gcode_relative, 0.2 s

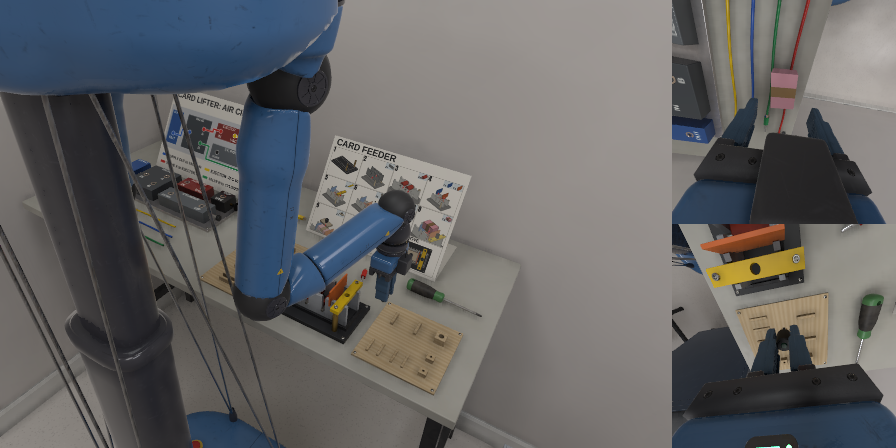R 321 -309 123, 0 -1 -100, 100 0 0, 18. L 236 563 132, 0 0 -100, -100 0 0, 72. Base. Camera -445 -581 855, 73 39 -57, 50 -86 5

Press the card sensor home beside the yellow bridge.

T1 G91 G1 X-7.6 Y30.3 Z6.0 A0.0 B0.0 C0.0 S0.5
